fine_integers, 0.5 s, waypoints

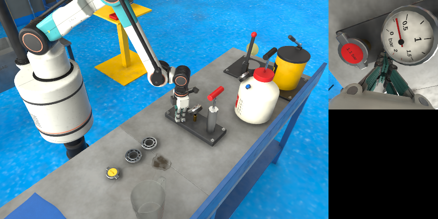R 367 -513 57, 0 0 -100, -50 -86 0, 0. Camera -334 -1078 939, 53 51 -68, 68 -73 -2
36655,-51273,5653,-30304,8163,35,0

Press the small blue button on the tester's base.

36714,-51297,9013,-30305,8154,33,51
